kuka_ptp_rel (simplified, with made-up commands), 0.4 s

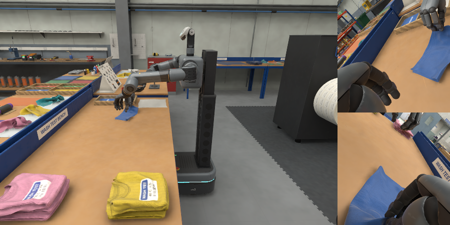R joints 65 38 -78 101 62 -37 13, 547 102 62, 5 11 -99, 37 92 12, 0, tips 17 45 121, 24 57 125, 6 55 124, -13 49 121. L joints 17 94 -22 96 122 -51 -46, 546 436 144, 6 -6 -100, -71 70 -9, 36, tips 17 -21 123, 26 -73 125, 6 -73 124, -15 -73 121. Torso joints 650. Base. Camera 299 1761 606, -4 -94 -35, -100 4 1

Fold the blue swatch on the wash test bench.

R: PTP_REL {A1 -3.56, A2 2.13, A3 -0.84, A4 1.14, A5 -2.03, A6 2.83, A7 -1.04}
L: GRIP(36.4)
